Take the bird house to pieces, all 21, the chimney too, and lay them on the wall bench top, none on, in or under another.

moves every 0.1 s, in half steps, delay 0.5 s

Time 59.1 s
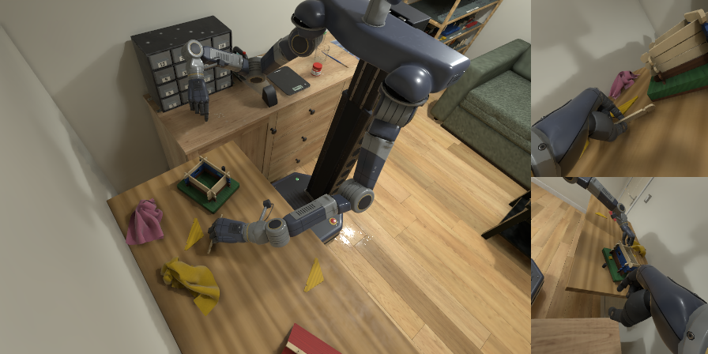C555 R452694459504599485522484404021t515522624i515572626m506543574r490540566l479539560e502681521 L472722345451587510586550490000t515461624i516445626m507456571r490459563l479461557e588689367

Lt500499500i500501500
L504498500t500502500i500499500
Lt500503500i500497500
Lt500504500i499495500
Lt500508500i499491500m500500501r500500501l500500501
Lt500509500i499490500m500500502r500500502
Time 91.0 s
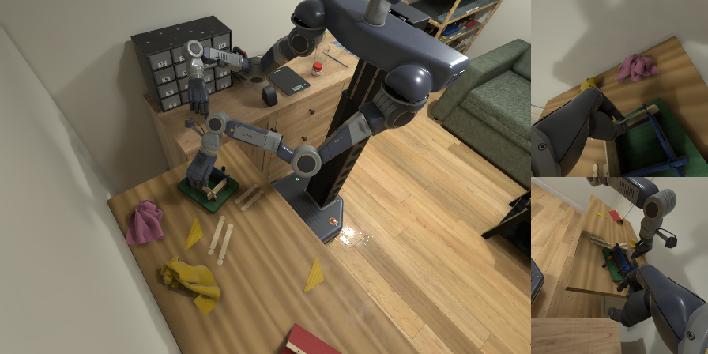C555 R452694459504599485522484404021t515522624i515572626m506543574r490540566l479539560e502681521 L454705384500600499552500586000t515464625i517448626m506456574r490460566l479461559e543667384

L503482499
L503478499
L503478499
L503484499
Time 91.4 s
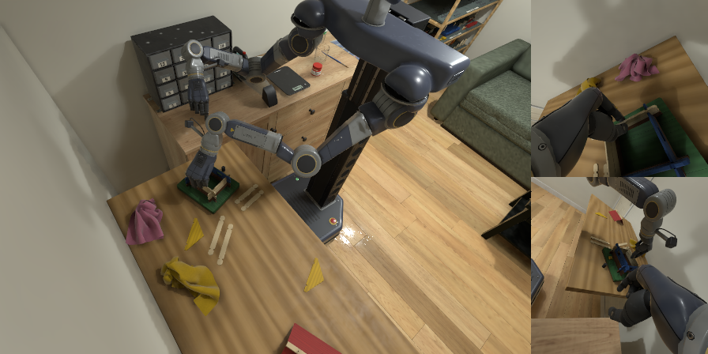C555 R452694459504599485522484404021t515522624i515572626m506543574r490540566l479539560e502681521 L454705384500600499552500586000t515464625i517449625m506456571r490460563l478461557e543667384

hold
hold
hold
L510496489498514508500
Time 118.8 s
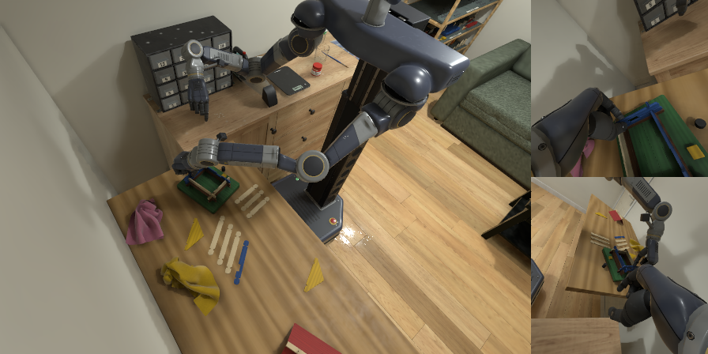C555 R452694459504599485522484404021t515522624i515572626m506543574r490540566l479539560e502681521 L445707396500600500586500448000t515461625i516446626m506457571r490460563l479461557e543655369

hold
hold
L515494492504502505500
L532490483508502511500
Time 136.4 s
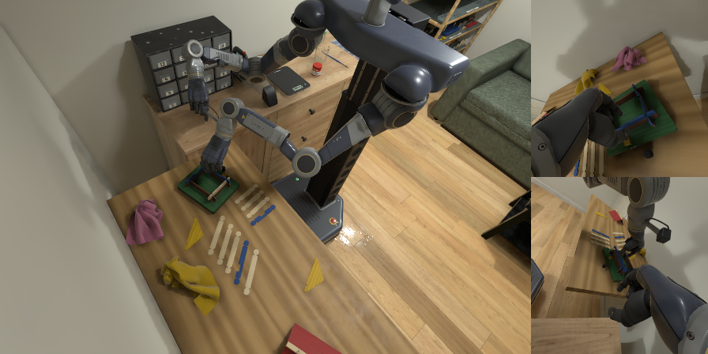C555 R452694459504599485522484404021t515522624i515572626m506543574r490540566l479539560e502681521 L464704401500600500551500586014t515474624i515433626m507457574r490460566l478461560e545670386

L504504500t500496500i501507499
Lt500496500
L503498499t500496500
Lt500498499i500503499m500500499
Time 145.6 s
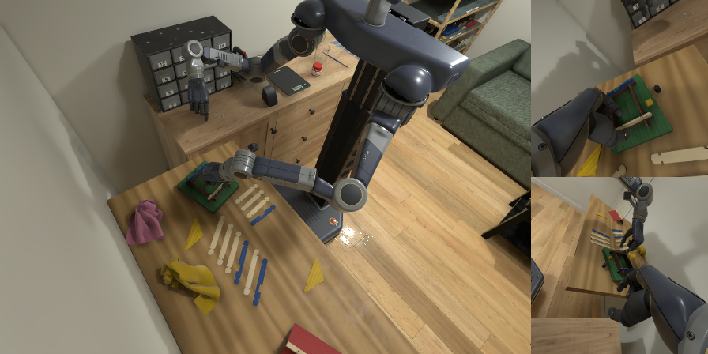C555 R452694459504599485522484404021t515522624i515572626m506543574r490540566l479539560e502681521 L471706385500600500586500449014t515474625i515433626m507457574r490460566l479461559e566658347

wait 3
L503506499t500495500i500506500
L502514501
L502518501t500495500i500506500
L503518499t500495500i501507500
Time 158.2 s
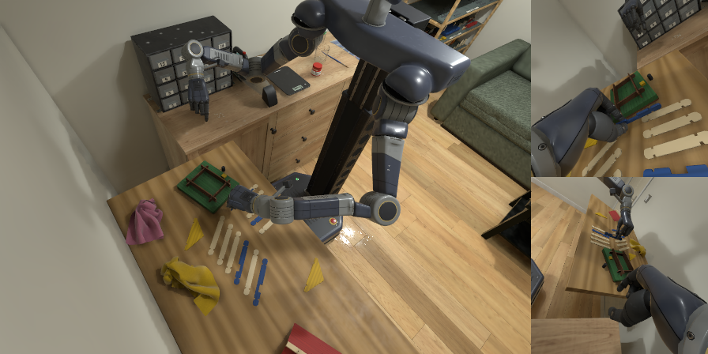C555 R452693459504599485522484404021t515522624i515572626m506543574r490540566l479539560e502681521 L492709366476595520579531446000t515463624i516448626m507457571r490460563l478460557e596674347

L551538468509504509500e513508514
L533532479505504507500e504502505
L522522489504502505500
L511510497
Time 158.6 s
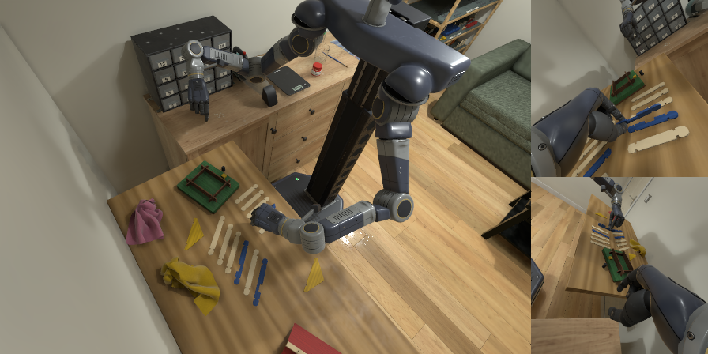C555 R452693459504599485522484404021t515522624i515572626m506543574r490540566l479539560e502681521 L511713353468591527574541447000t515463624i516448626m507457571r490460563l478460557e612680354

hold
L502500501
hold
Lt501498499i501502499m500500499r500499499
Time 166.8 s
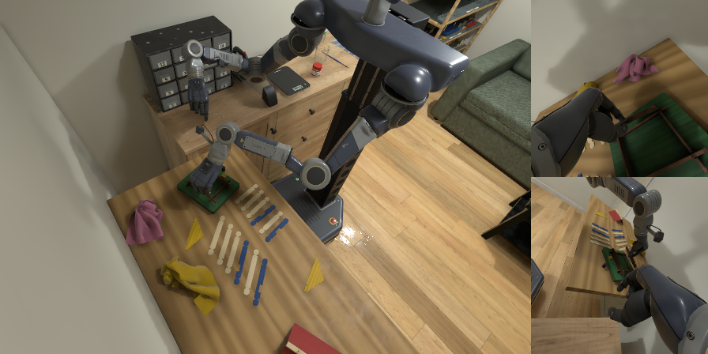C555 R452694459504599485522484404021t515522624i515572626m506543574r490540566l479539560e502681521 L458708378493600497563506577000t515464624i516448625m507457571r490460563l479461557e553672373

L571508411495528513500e603516493
L569510410495530513500e593504490
L569508410495530513500e583490483
L569508412494528511500e575478474
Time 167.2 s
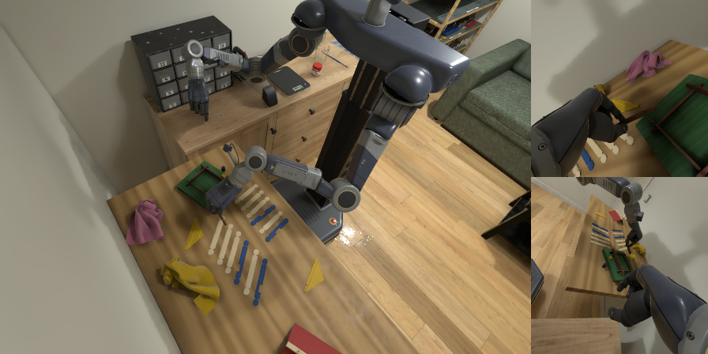C555 R452694459504599485522484404021t515522624i515572626m506543574r490540566l479539560e502681521 L472708360483598496577516561000t515464624i516448625m507457571r490460563l479461557e577682362

L566508413494528511500t501497499i500502499m500500499r500499499l500499499
L565510414496528512500
L565510414496526512500
L564514416495528513500
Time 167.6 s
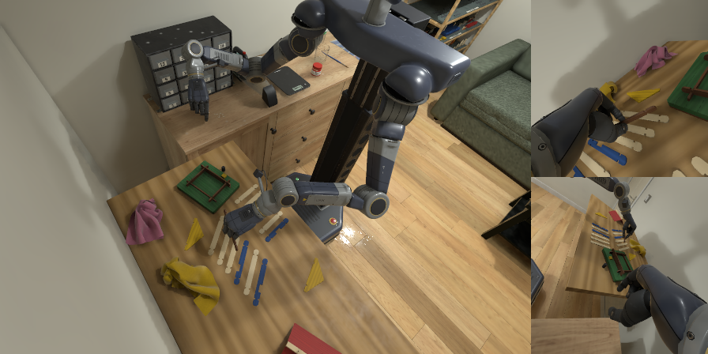C555 R452694459504599485522484404021t515522624i515572626m506543574r490540566l479539560e502681521 L486710341472596498587526542000t515464624i516448625m507457571r490460563l479461557e600686360

L562520420495530513500
L551526432494530515500
L541530447494528515500
L529528466494522511500
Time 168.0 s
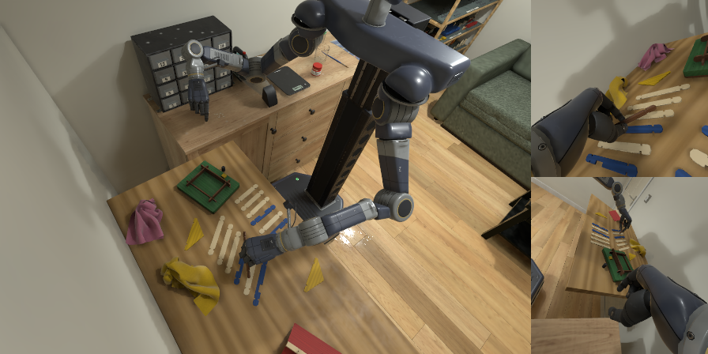C555 R452694459504599485522484404021t515522624i515572626m506543574r490540566l479539560e502681521 L500712321464593501591535522000t515463624i516447625m507457571r490459562l479460557e614680354

L517518480497514505500
L509510491499508502500
hold
hold
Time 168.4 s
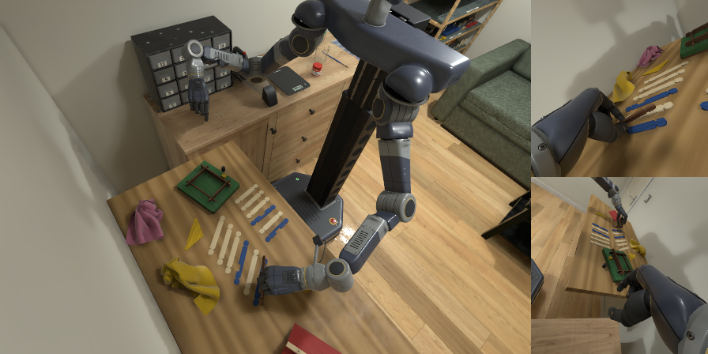C555 R452693459504599485522484404021t515522624i515572626m506543574r490540566l479539560e501681521 L513717303455589506589545501000t515463624i516447625m507457570r490459562l479460556e613679352

hold
hold
hold
L501498503
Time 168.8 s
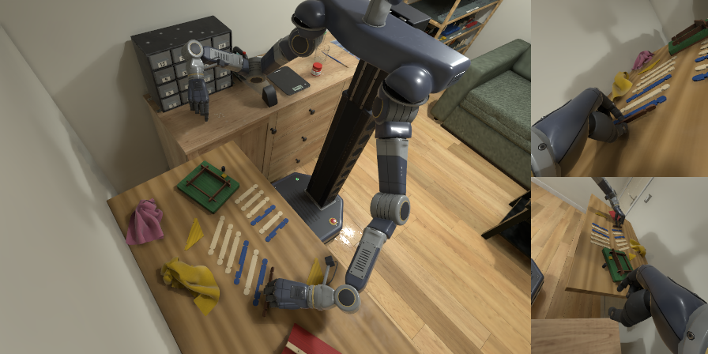C555 R452694459504599485522484404021t515522624i515572626m506543574r490540566l479539560e502681521 L517721298451587510586550490000t515463624i516447625m507457570r490459562l479460556e606675349

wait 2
Lt500498500
Lt500499500i500501500
Lt500501500i500499500
Lt500502500i500498500
Lt500503500i500497500
Lt500504500i499496500
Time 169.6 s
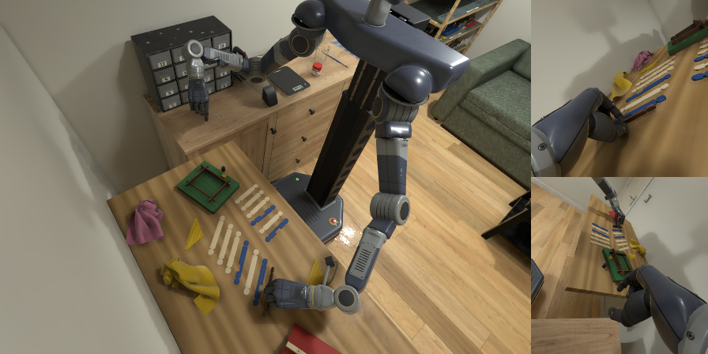C555 R452694459504599485522484404021t515522624i515572626m506543574r490540566l479539560e502681521 L517721298451587510586550490000t515463624i516447625m507457570r490459562l479460556e606675349

Lt500510500i499488500m500500502r500500501l500500501
Lt500507500i499489500r500500502l500500502
hold
L504500502t500504500m499500502r500500502
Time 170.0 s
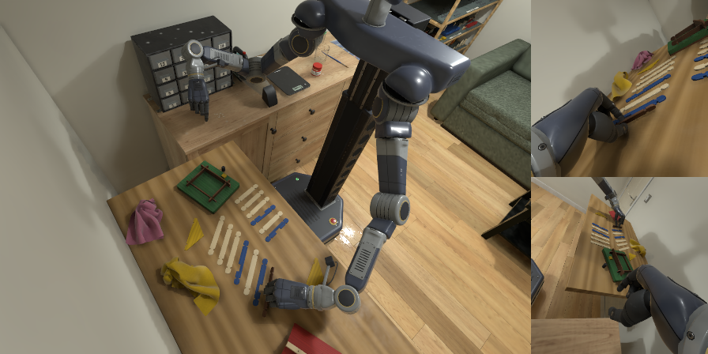C555 R452694459504599485522484404021t515522624i515572626m506543574r490540566l479539560e502681521 L517721298451587510586550490000t515464624i516446625m507457570r490459562l479460556e606675349

Lt500505500l500501501
Lr500501501
Lt500505501m500500501r500501501
L504498502
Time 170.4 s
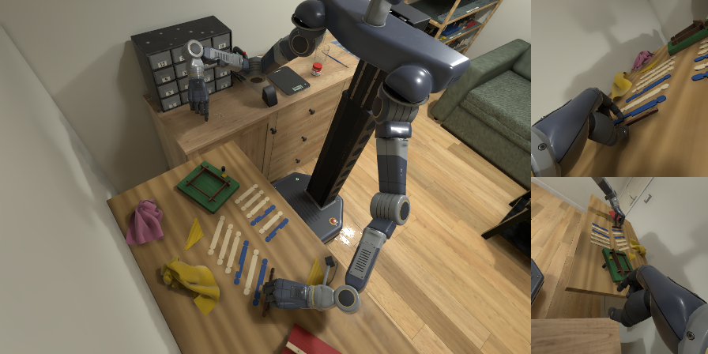C555 R452693459504599485522484404021t515522624i515572626m506543574r490540566l479539560e502681521 L517721298451587510586550490009t515470624i516437625m507457572r490459563l478460557e606675349

L506498501t499505502
L511496501t499505501
L513494500
L514486498
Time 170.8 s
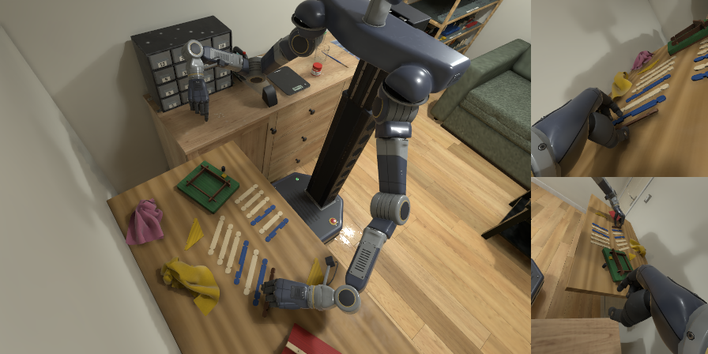C555 R452694459504599485522484404021t515522624i515572626m506543574r490540566l479539560e502681521 L517721298451587510586550490012t515472623i515433625m506457574r490459565l478461559e606675349

L515480501
L504474513500490496500t500498500e533504510
L488472532503480490500t501497500e544514523
L473466556506476489500e543520529
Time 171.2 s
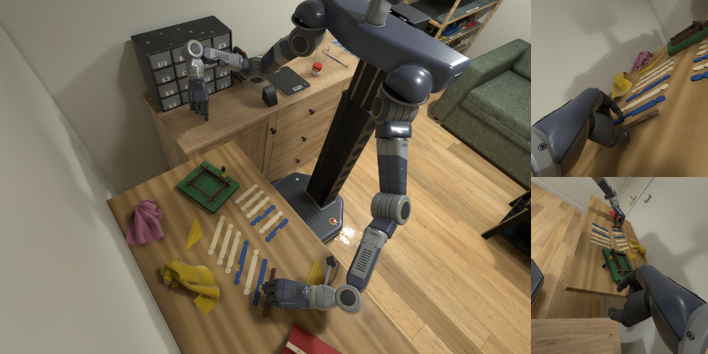C555 R452694459504599485522484404021t515522624i515572626m506543574r490540566l479539560e502681521 L518720298451587510586550490014t515474625i515433625m506457574r491460566l478461559e607676349

L462462573506474489500e538516527
L454464584504474488500t500499500e530508520
L452472592504474488500e517504511
L450480596506474489500
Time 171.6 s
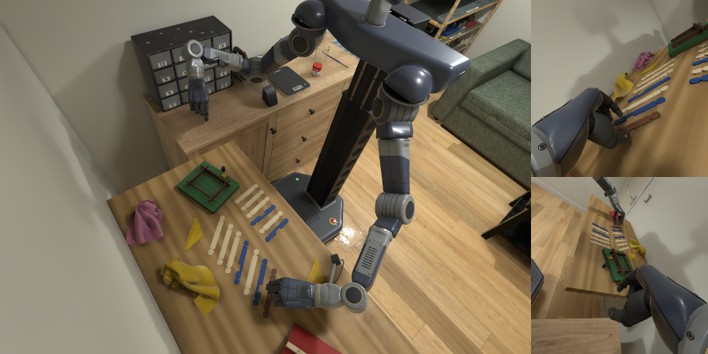C555 R452693458504599485523484404021t515522624i515572626m506543574r490540566l479539560e502681521 L521717299452588509587548492017t514477625i515433625m506457574r491460566l478461559e612676350

L447488597506474489500
L448492595506474489500
L449494593506474489500
L450494591504472488500
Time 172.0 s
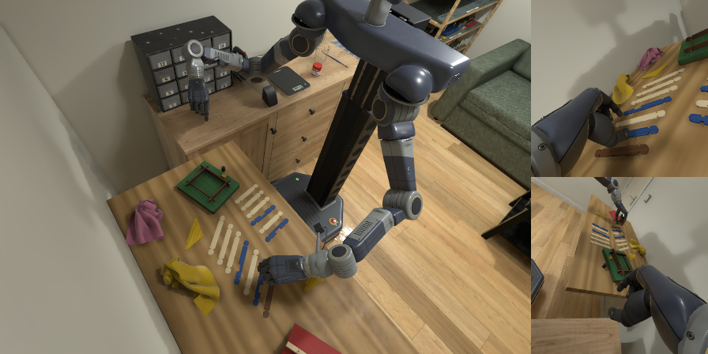C555 R452693459504599485522484404021t515522624i515572626m506543574r490540566l479539560e502681521 L513710313460591503591540511014t515474625i515433625m506457574r491460566l478461559e620679356

L452494592504472488500
L452494592504472488500e416508510
L450494591504472488500e406494498
L450494591504472488500e397484498
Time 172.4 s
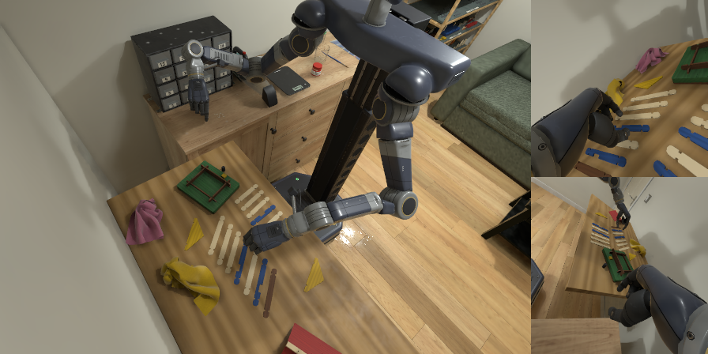C555 R452694459504599485522484404021t515522624i515572626m506543574r490540566l479539560e502681521 L502707334467594500590531530014t515474625i515433625m506457574r491460566l478461559e616683359

L450496591504474488500e389476505
L449496593504474488500e384470514
L448494595504474488500e381464528
L449496593506476489500e387460543
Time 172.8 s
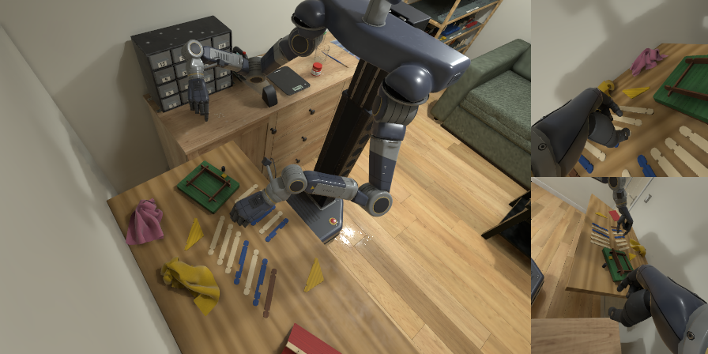C555 R452694459504599485522484404021t515522624i515572626m506543574r490540566l479539560e502681521 L490706355476597498584522549014t515474625i515433625m506457574r491460566l478461559e600688364

L454500589506476489500e398460553
L460504576504474488500e413462558
L469508560504474488500e428464560
L480512543504482493500
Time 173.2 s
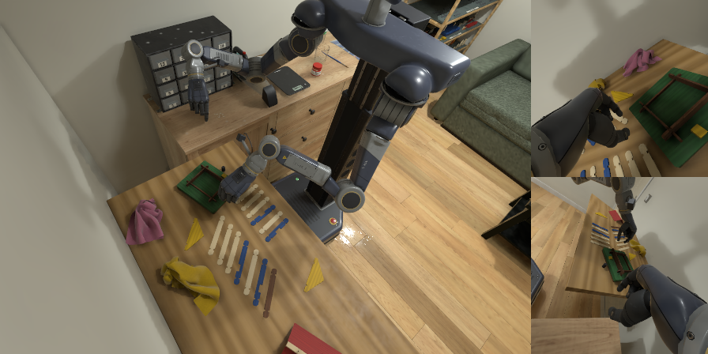C555 R452694459504599485522484404021t515522624i515572626m506543574r490540566l479539560e502681521 L479706375486599497574513566014t515474625i515433625m506457574r491460566l478461559e576684365

L491512527502490496500
L496506512501494498500
L501502503
hold
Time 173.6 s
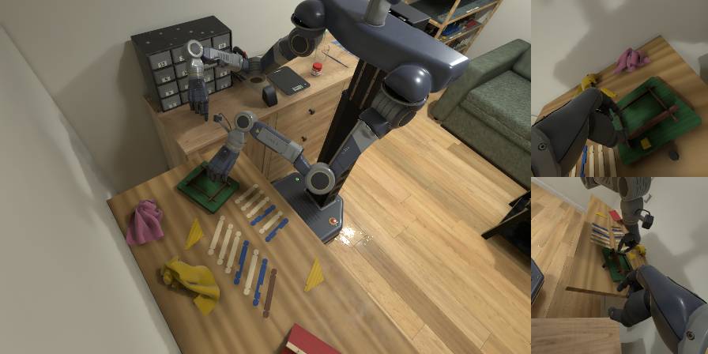C555 R452694459504599485522484404021t515522624i515572626m506543574r490540566l479539560e502681521 L469706394496600498560504580014t515474625i515433625m506457574r491460566l478461559e553675376

hold
hold
L503498499
L504498497
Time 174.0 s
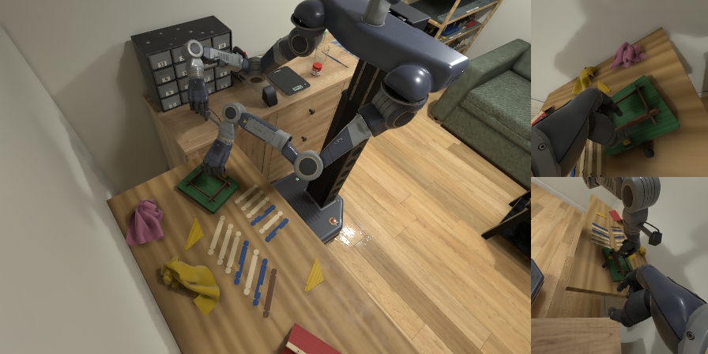C555 R452694459504599485522484404021t515522624i515572626m506543574r490540566l479539560e502681521 L465708400500600499552500586014t515474625i515433625m506457574r491460566l478461559e546671384

L502498496
L502498496
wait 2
L504506500t500497500i500503500
L504516502t500494500i500505500
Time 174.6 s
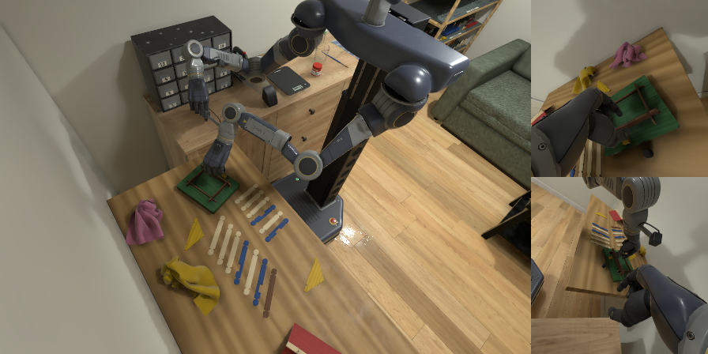C555 R452694459504599485522484404021t515522624i515572626m506543574r490540566l479539560e502681521 L466709400500600500552500586014t515474625i515433625m506457574r491460566l478461559e546671384

L504520502i500505500
L504518500t500495500i500505500
L504514500t500495500i501505500
L503510499t500495500i501505500
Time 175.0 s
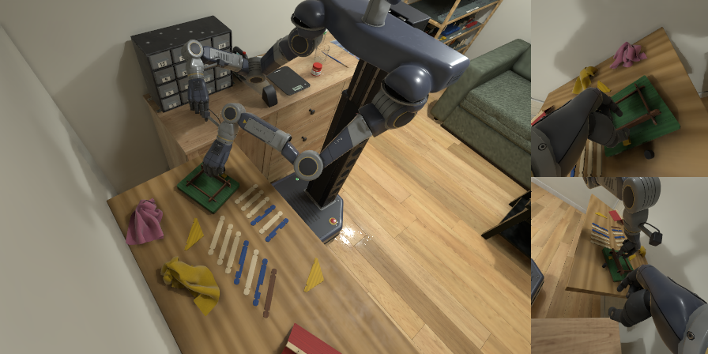C555 R452694459504599485522484404021t515522624i515572626m506543574r490540566l479539560e502681521 L465709400500600500552500586014t515474625i515433625m506457574r491460566l478461559e546671383

Lt500495500i501506500
L503500499t500494500i500505500
Lt500495500i500506500
Lt499494500i500505500
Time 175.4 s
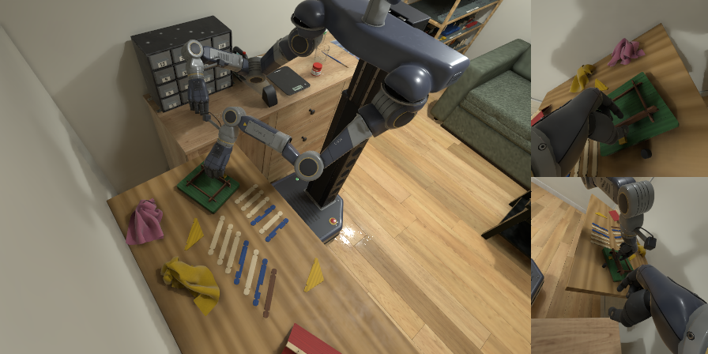C555 R452694459504599485522484404021t515522624i515572626m506543574r490540566l479539560e502681521 L466713400500600499552500586005t515468625i516439626m506457574r491460566l478461559e547673384

Lt500497498i501504498m500500499r500500499
Lm500500498r500499498l501500499
L503496499m500500497l501500498
L503490499i500503499r499499498
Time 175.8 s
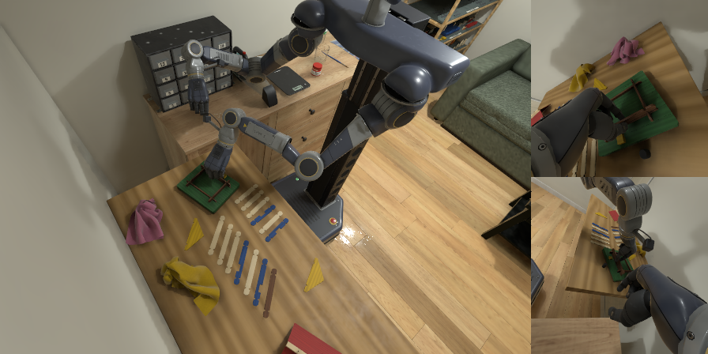C555 R452694459504599485522484404021t515522624i515572626m506543574r490540566l479539560e502681521 L466714400500600499552500586000t515462625i516445626m506457574r491460566l478461559e548673384

L503484499m500500498
L503482499
L503478499
L503478499
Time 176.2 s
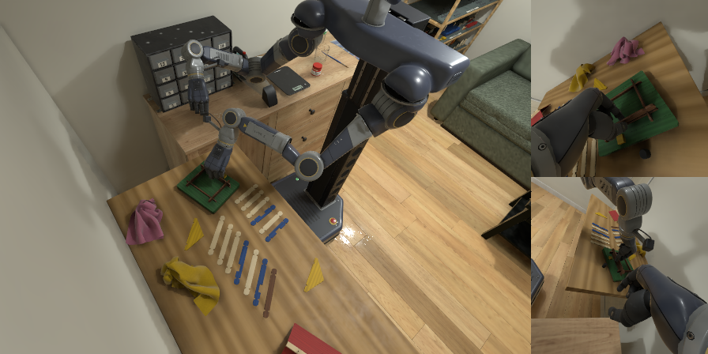C555 R452694459504599485522484404021t515522624i515572626m506543574r490540566l479539560e502681521 L466714400500600499552500586000t515461624i517446625m506457573r491460564l479461559e548673384

L503486499
hold
hold
L514498490500514504500
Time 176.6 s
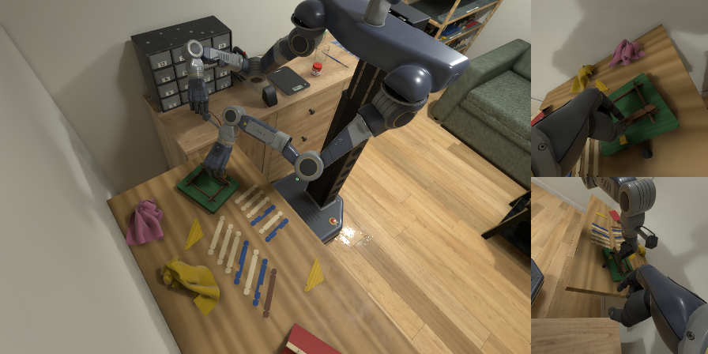C555 R452694459504599485522484404021t515522624i515572626m506543574r490540566l479539560e502681521 L466711400500600499552500586000t515461624i516446626m506457571r490459563l479461557e547673384

L529498479499530511500
L543498466500536513500e573540441
L551498459500534513500e586540443
L556498457498534512500e596540455
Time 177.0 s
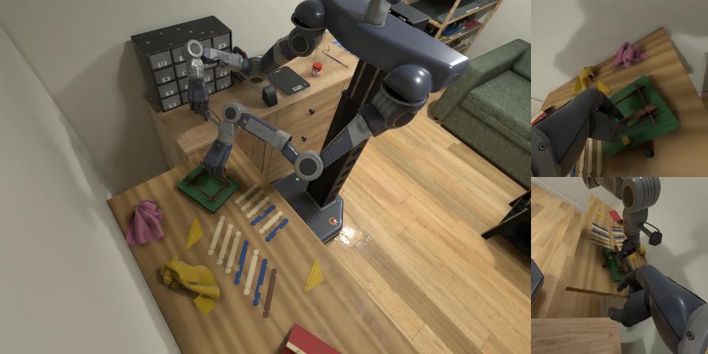C555 R452694459504599485522484404021t515522624i515572626m506543574r490540566l479539560e502681521 L466708400500600500552500586000t515461624i516446626m506457571r490459563l479461557e547672384

L556500457499536511500e603540468
L554502456499534511500e606538479
L555502454498534512500e608534491
L555502454500534513500e609528503
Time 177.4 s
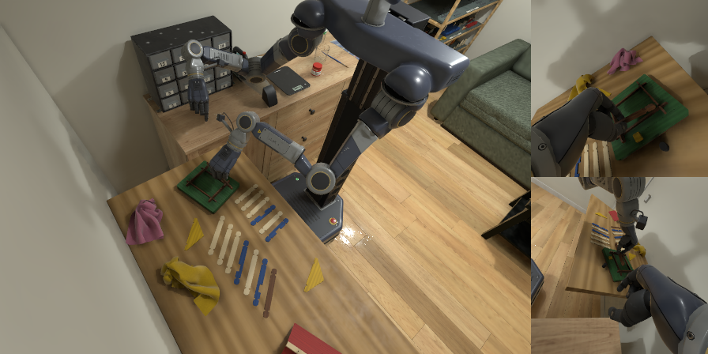C555 R452694459504599485522484404021t515522624i515572626m506543574r490540566l479539560e502681521 L472708395492600500568505573000t515461624i516446626m506457571r490459563l479461557e557678375

L555504454501534512500
L554504453499534511500
L554504452498534512500
L554506452498536512500e586482482
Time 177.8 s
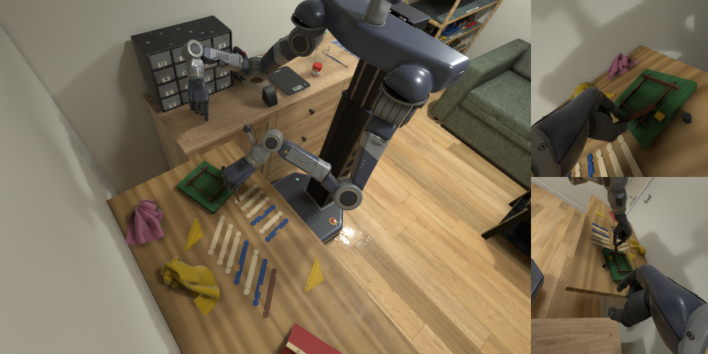C555 R452694459504599485522484404021t515522624i515572626m506543574r490540566l479539560e502681521 L483708385484599502584513552000t515461624i516446626m506457571r490459563l479461557e579687368

L554508452499536511500e581462457
L555510450499534511500e577448448
L555510450499534511500e570440448
L557510451499534511500e556444457
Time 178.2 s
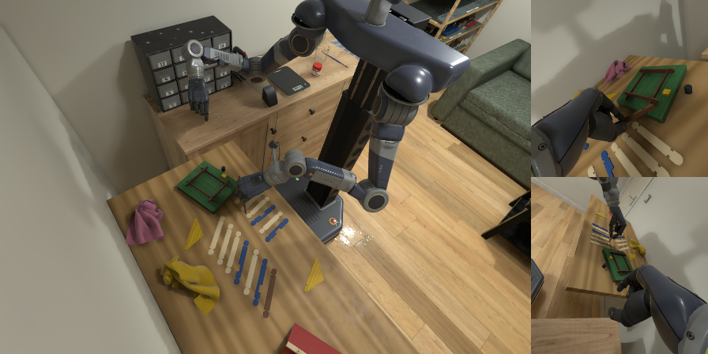C555 R452694459504599485522484404021t515522624i515572626m506543574r490540566l479539560e502681521 L494709376475597507593522528000t515461624i516446626m506457571r490459563l479461557e603692370

L555508450499534511500e541464478
L553508451499534511500
L551510454500536513500
L551514459500536513500
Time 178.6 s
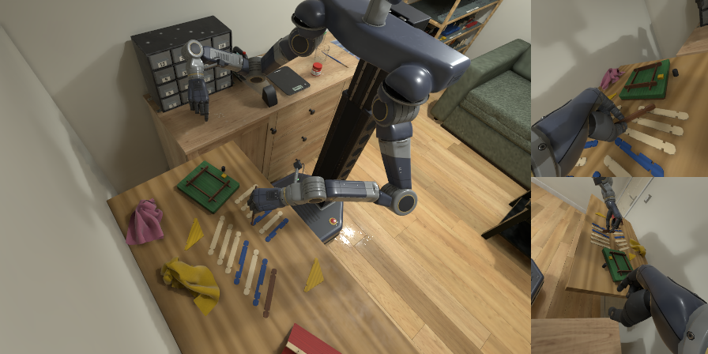C555 R452694459504599485522484404021t515522624i515572626m506543574r490540566l479539560e502681521 L506711366468594513595532502000t515461624i516446626m506457571r490459563l479461557e621685364

L549520458498536512500
L545526461498536512500
L541530465499534511500e472488472
L529526475498526508500
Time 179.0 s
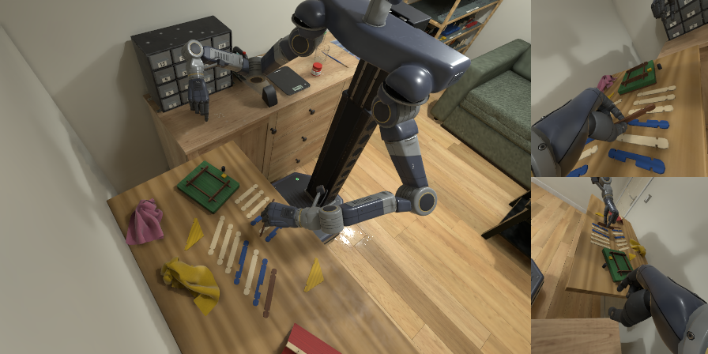C555 R452693459504599485522484404021t515522624i515572626m506543574r490540566l479539560e501681521 L517713355465591520589539478000t515461624i516446626m506457571r490459563l479461557e631678359

L516520486500516504500
L509510496499508502500
L504502500
hold
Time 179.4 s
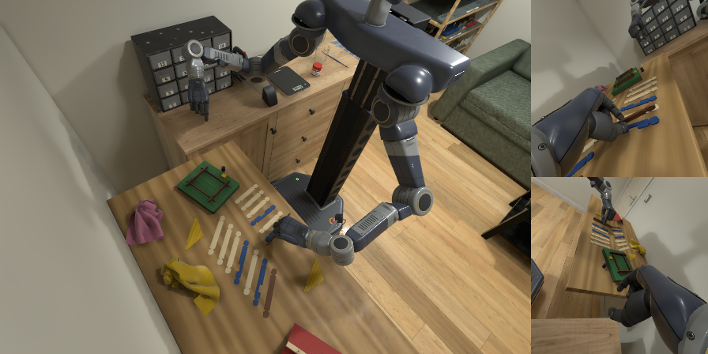C555 R452693459504599485522484404021t515522624i515572626m506543574r490540566l479539560e501681521 L527718347462588530576548456000t515461624i516446626m506457571r490459563l479461557e629679359

hold
hold
hold
L501500503
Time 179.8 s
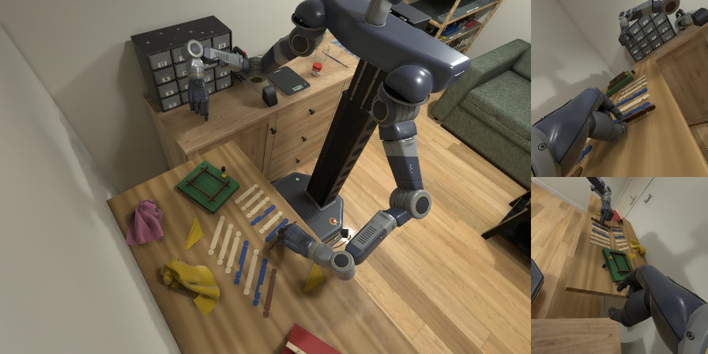C555 R452694459504599485522484404021t515522624i515572626m506543574r490540566l479539560e502681521 L531721344463587533569550448000t515461624i516446626m506457571r490459563l479461557e625677356

L500500504
hold
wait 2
Lt500499500i500502500
L503498499t501500500i500501500
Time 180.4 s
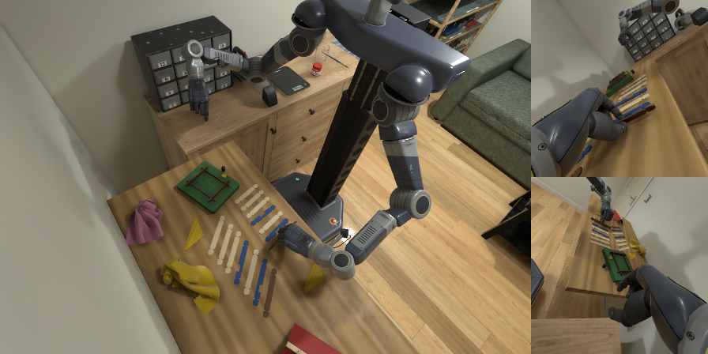C555 R452694459504599485522484404021t515522624i515572626m506543574r490540566l479539560e502681521 L531722344463587533569550448000t515461624i516446626m506457571r490459563l479461557e625677356

Lt500502500i500499500
Lt500503500i500497500
Lt500504500i500495500
Lt500508500i499491500m500500501r500500501l500500501
Lt500509500i499490500m500500502r500500502
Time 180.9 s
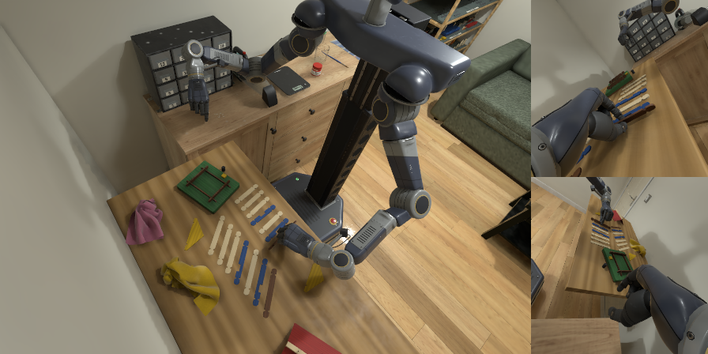C555 R452694459504599485522484404021t515522624i515572626m506543574r490540566l479539560e502681521 L531722344463587533569550448000t515462624i516445626m506457571r490459563l479461557e625678356

Lt500508500m500500502l500500502
Lt500508501m500500502r500500502
Lt500508501m500500502
Lt500508501
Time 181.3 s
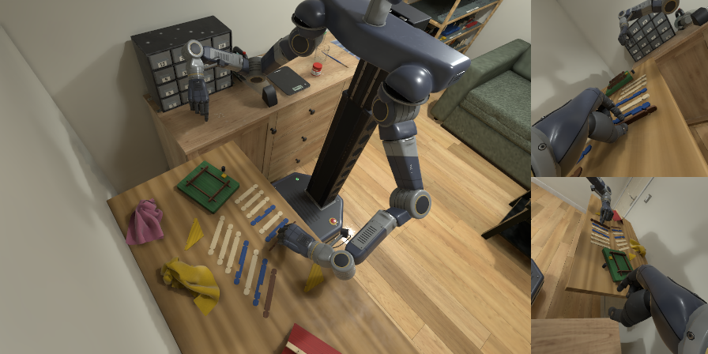C555 R452694459504599485522484404021t515522624i515572626m506543574r490540566l479539560e502681521 L531721344463587533569550448001t515465624i516442626m506457571r490459563l479461557e625677356

Lt500509501
L504502500
L505500498t499509502
L509498496
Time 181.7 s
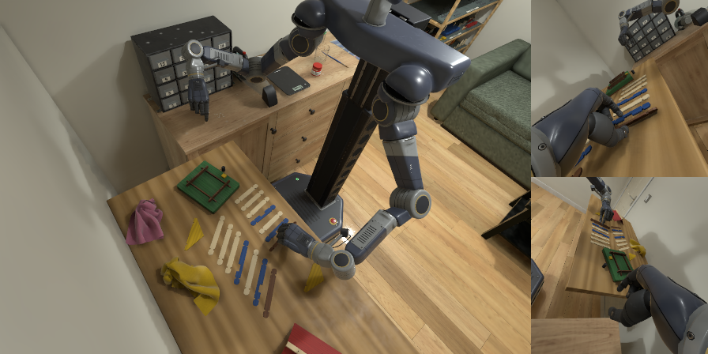C555 R452694459504599485522484404021t515522624i515572626m506543574r490540566l479539560e502681521 L531721344463587533569550448010t515470624i515434626m506456573r490459565l478461559e625677356

L512496495t499509502
L513492493
L514484491
L500480500497498496500
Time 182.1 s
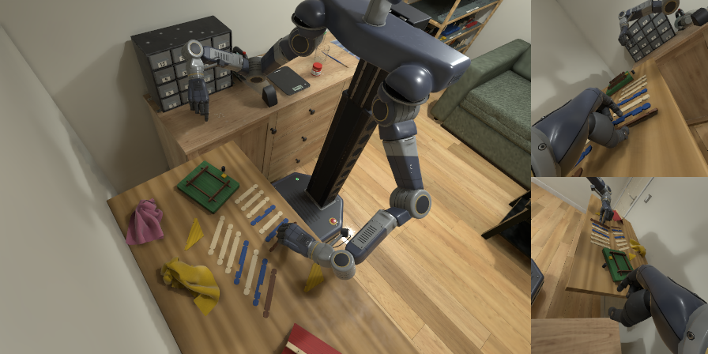C555 R452694459504599485522484404021t515522624i515572626m506543574r490540566l479539560e502681521 L531721344463587533569550448012t515472623i515433626m506457574r490459566l478461559e625677356

L477482518493498492500t501496499
L451484538490496488500t501494499e490486481
L429482553490496486500t501494499
L417480560488496485500
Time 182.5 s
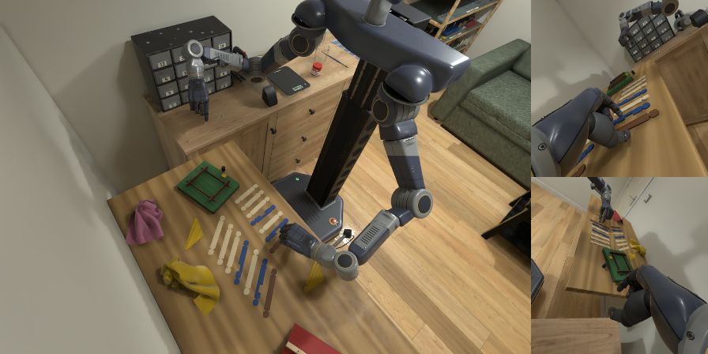C555 R452694459504599485522484404021t515522624i515572626m506543574r490540566l479539560e502681521 L533719342463587533569549448019t514479625i515433626m506457574r490459566l478461559e626677356

L411480562487496486500t500498500e444476460
L409482566489496487500e432470458
L409484566489496487500e417466459
L409486566489494487500e403460465
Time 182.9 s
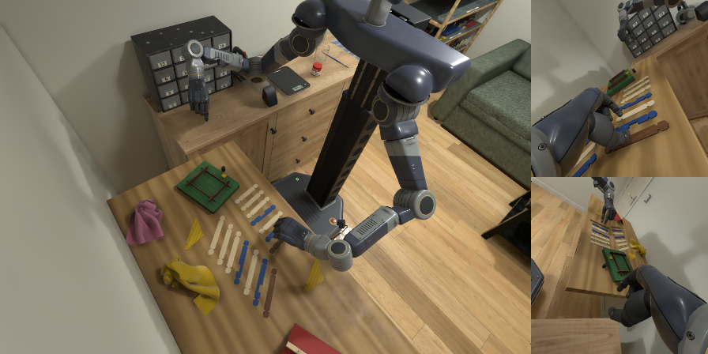C555 R452693459504599485522484404021t515522624i515572626m506543574r490540566l479539560e502681521 L526716347469591528574542447016t515476625i515433626m506457574r490459566l478461559e626675354

L409488567489494487500e392456473
L409488566487496486500
L410490564487496486500
L419494557489494487500
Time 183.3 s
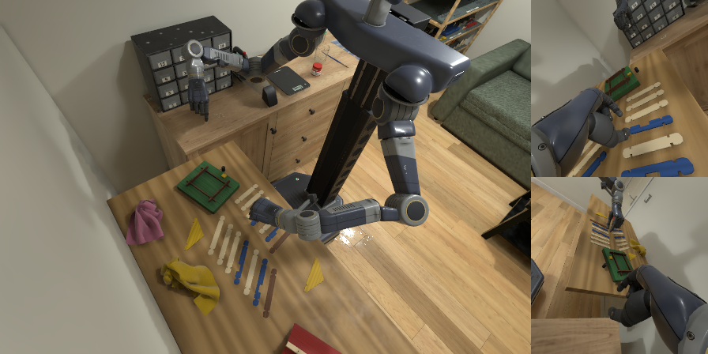C555 R452694459504599485522484404021t515522624i515572626m506543574r490540566l479539560e501681521 L506712361479596519579528445014t515474625i515433626m506457574r490459566l478461559e614669345

L432498548489494487500e399462522
L450500535489496490500e418466523
L467502524492498494500
L484504514
